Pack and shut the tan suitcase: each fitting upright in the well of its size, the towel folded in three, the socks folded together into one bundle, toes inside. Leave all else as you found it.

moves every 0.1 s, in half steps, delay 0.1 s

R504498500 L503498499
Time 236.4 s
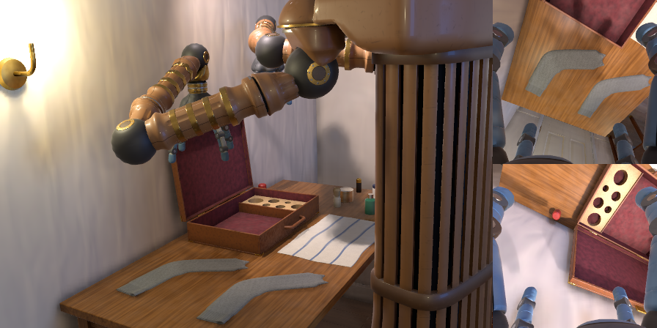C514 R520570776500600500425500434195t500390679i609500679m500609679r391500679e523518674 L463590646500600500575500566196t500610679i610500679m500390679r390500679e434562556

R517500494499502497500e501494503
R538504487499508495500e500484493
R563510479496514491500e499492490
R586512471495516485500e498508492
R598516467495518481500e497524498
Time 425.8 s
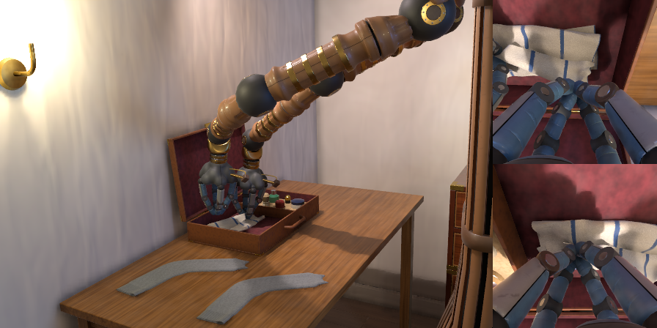C514 R494665716488599508403490477000t500493682i511500683m499513680r490503682e560538643 L468652688491599512522513403000t500508680i511499682m499492679r488500682e508542588

R495468513497498501500
R494464518495498501500
R492462518494500503500
R493468517
R495474513496500502500
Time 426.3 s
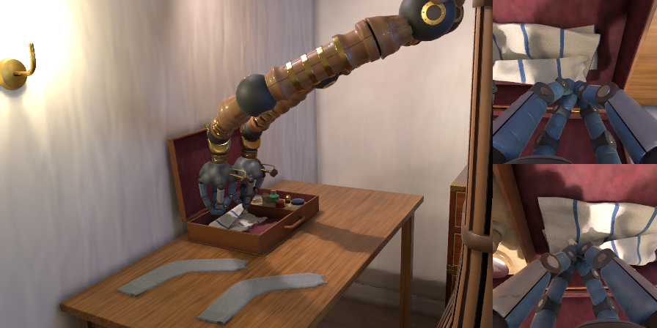C514 R492657719486599504404488476000t500494682i511500683m499513680r490503681e557532645 L468652688491599512522513403000t500508680i511499682m499492679r488500682e508542588

R498482508
R501492505
hold
hold
hold
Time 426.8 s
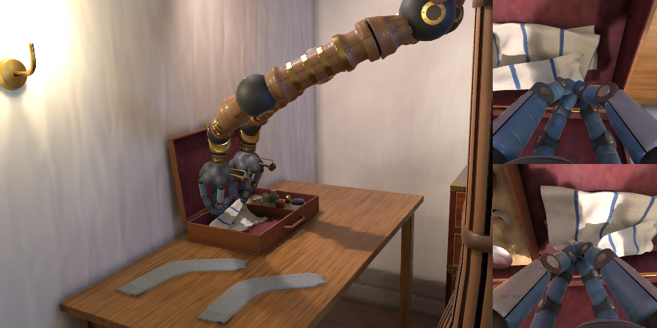C514 R490653721485599503404486477000t500494682i511500683m499513680r490503681e555530646 L468652688491599512522513403000t500508680i511499682m499492679r488500682e508542588

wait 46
L503500502t500483489i472501481m501523484r529500480
R504500500 L507504504t500501497i489501489m501506492r509500491
R504500500497500501500 L509508508t500519499i514501497m501482499r487500496
R504500500496498502500 L509512508497502501500t500527500i525500499m501472501r476500500
L511514509t500522502i524500501m500477502r477499501
R502500501496500502500 L512514507t500513500i516500501m500483502r484499501
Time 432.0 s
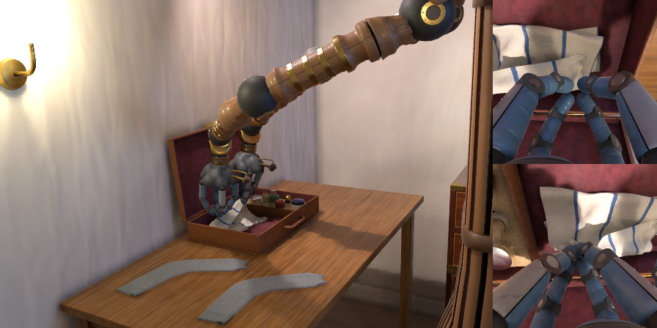C514 R491653720484599501404485476000t500494682i511500683m499513680r490503681e555529647 L469654689491599511522513403026t500524679i521500678m500479677r479501678e509543590

L510516506i507500500
R503500499497500501500 L510516506499498502500e509506521
R503500499 L510518506
R503502502499500502500 L507520504
R503504502 L506526501
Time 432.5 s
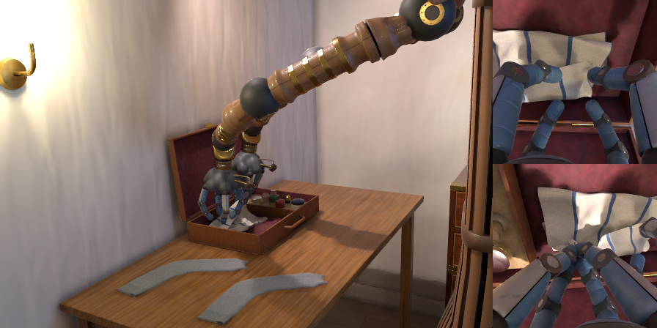C514 R490654720484599499404484477000t500494682i511500683m499513680r490503681e555529648 L471659691490599510522512403055t500537679i538500679m500463679r463500679e511545594

R503504502499500502500 L504526500
R504506500 L504528500
R504506500 L503526499
R502504501 L503520499
R502502501 L503514499
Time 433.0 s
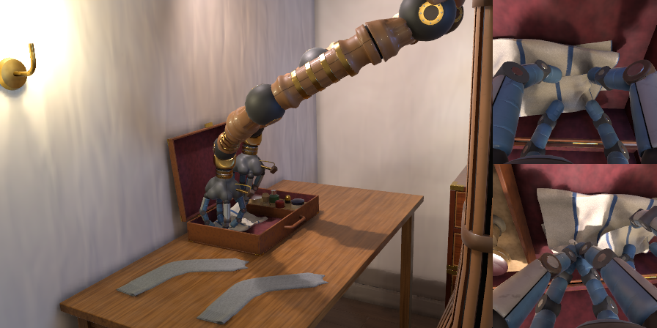C514 R491656720483598499404483477000t500494682i511500683m499513680r490503681e555530649 L472667691490599510522512403055t500537679i538500679m500463679r463500679e514550597

hold
L503500502
hold
hold
hold
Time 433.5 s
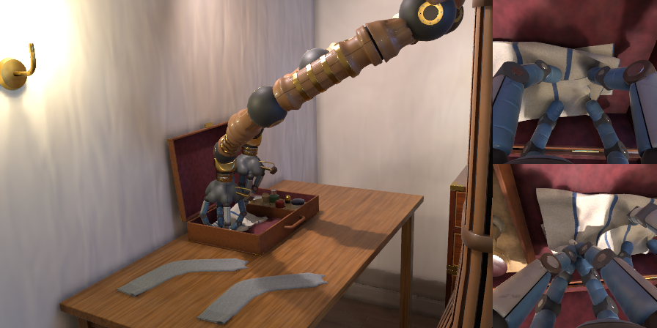C514 R490656720483598499404483477000t500494682i511500683m499513680r490503681e555531649 L472670691490599510522512403055t500537679i538500679m500463679r463500679e515551598

Lt500498500i497500500m500503500r504500500
L503498499t500495500i495500500m500506500r506500500
Li495500500r506500500
L502500501t500495501i494500500m500506500r506500500
Lt500496501i494500500m500506500r506500500
L502498501t500495500i494500500m500506500r506500500
L500498500t500493499i494500499m500506499r507500499
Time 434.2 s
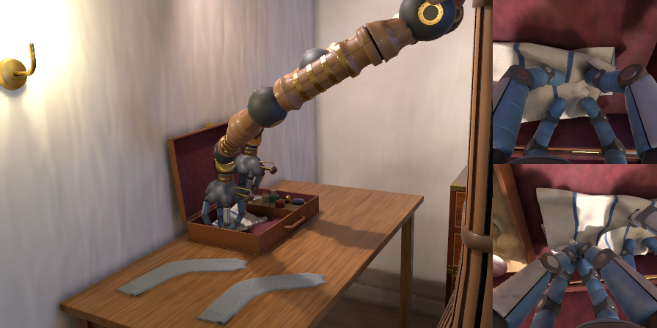C514 R490656720483598499404483477000t500494682i511500683m499513680r490503681e555531649 L472670691490599510522512403041t500531680i531500679m500470679r471500680e515551598

Lt500494499i494500499m500506499r507500499
Lt500495500i494500500m500506500r506500500
Lt500496500i495500500r505500500
Lt500495500i495500500m500505500r505500500
Lt500495500i494500500m500506500r506500500
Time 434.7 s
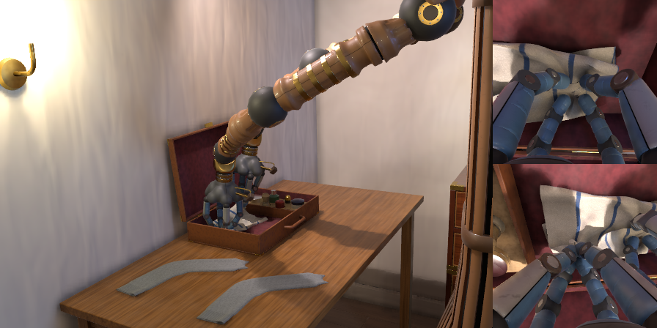C514 R490656721483598499404483477000t500494682i511500683m499513680r490503681e555531649 L471670691490599510522512403024t500522679i523500679m500479679r480500679e515551599

Lt500495500i494500500m500506500r506500500
Lt500495500i493500500m500506500r506500500
Lt500494500i493500499m500506499r507500499
Lt500494499i492500498m500507499r507500499
Lt500494499i492500498m500507499r507500500
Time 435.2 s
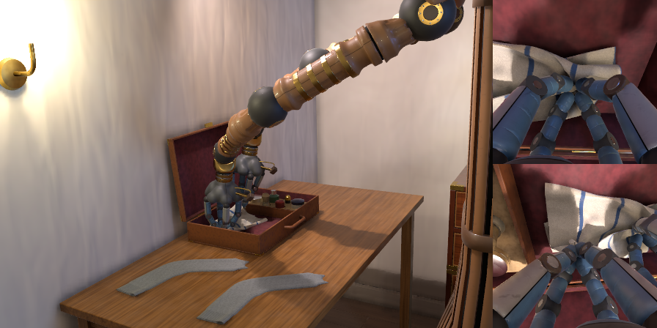C514 R490656720483598499404483477000t500494682i511500683m499513680r490503681e555531649 L471670691490599510522512403010t500515679i516500681m500486680r488500680e515551599

Rm501461471 Lt500494500i492499499m500508499r508500501
Li492499498m501510500r509500499
Lt500492499i496499498m501511499
Lt500490498m501511496
L503494499t500485492i481500490m499524488r521501489
